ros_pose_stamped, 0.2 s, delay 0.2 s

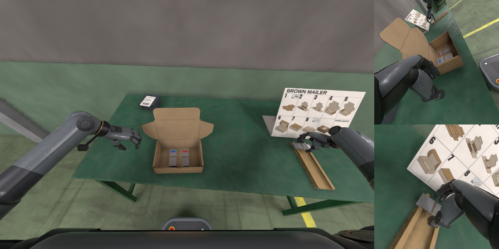R 511 -681 36, 0 0 -100, 100 -8 0, 54, tips 16 11 123, 27 82 124, 6 82 124, -13 41 67. L 439 269 144, 0 0 -100, -28 96 0, 40, tips 16 -18 124, 26 -75 125, 6 -75 124, -15 -75 121. Base. Head 0 49. Camera 128 0 660, 66 0 -75, 0 -100 0
right_pose: {position: {x: 0.5112, y: -0.6806, z: 0.0361}, orientation: {x: -0.733, y: -0.680, z: -0.002, w: 0.002}}
right_gripper: {position: 0.0541}
right_thumb: {thumb_x: 0.0165, thumb_y: 0.0114, thumb_z: 0.1233}
right_index: {index_x: 0.0268, index_y: 0.0820, index_z: 0.1245}
right_middle: {middle_x: 0.0056, middle_y: 0.0821, middle_z: 0.1241}
right_ring: {ring_x: -0.0131, ring_y: 0.0405, ring_z: 0.0665}
left_pose: {position: {x: 0.4391, y: 0.2695, z: 0.1443}, orientation: {x: 0.140, y: -0.990, z: 0.000, w: 0.002}}
left_gripper: {position: 0.0404}
left_thumb: {thumb_x: 0.0165, thumb_y: -0.0181, thumb_z: 0.1236}
left_index: {index_x: 0.0261, index_y: -0.0749, index_z: 0.1251}
left_middle: {middle_x: 0.0056, middle_y: -0.0751, middle_z: 0.1245}
left_ring: {ring_x: -0.0151, ring_y: -0.0753, ring_z: 0.1210}
base: {forward: 0.0000, left: 0.0000, turn_left: 0.000}
head: {pan: -0.002, tilt: 0.852}

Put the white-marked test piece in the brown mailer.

right_pose: {position: {x: 0.5135, y: -0.6816, z: 0.0284}, orientation: {x: -0.733, y: -0.680, z: -0.002, w: 0.001}}
right_gripper: {position: 0.0537}
right_thumb: {thumb_x: 0.0162, thumb_y: 0.0110, thumb_z: 0.1233}
right_index: {index_x: 0.0270, index_y: 0.0817, index_z: 0.1245}
right_middle: {middle_x: 0.0056, middle_y: 0.0819, middle_z: 0.1240}
right_ring: {ring_x: -0.0132, ring_y: 0.0405, ring_z: 0.0666}
left_pose: {position: {x: 0.4390, y: 0.2695, z: 0.1443}, orientation: {x: 0.140, y: -0.990, z: 0.000, w: 0.002}}
left_gripper: {position: 0.0407}
left_thumb: {thumb_x: 0.0166, thumb_y: -0.0182, thumb_z: 0.1236}
left_index: {index_x: 0.0261, index_y: -0.0748, index_z: 0.1251}
left_middle: {middle_x: 0.0056, middle_y: -0.0757, middle_z: 0.1251}
left_ring: {ring_x: -0.0154, ring_y: -0.0746, ring_z: 0.1212}
base: {forward: 0.0000, left: -0.0001, turn_left: 0.000}
head: {pan: -0.005, tilt: 0.854}
